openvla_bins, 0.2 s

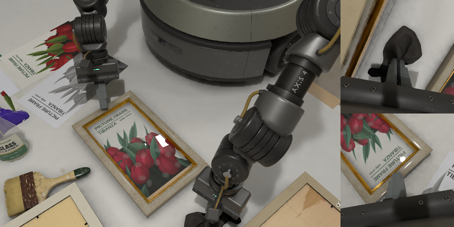R -191 -28 954, 8 92 37, -99 13 -10, 0. L 96 236 770, -12 73 67, -80 -47 37, 4. Camera 770, 0 -62 -79

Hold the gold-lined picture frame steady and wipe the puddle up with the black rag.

128 128 128 128 128 128 0 128 128 128 128 128 128 13
